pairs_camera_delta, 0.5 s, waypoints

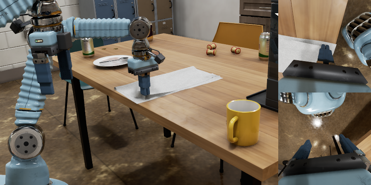R -193 -26 783, 8 93 35, 21 -36 91, 94. L 21 -5 1170, 8 93 35, -86 24 -44, 2. Camera 439, -8 -93 -35

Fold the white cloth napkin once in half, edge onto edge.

R: position x=+0 y=+0 z=+0 rotation rx=+0.0 ry=+0.0 rz=-0.1 | L: position x=-5 y=+23 z=-4 rotation rx=-0.1 ry=+0.1 rz=+0.0 grip=+1
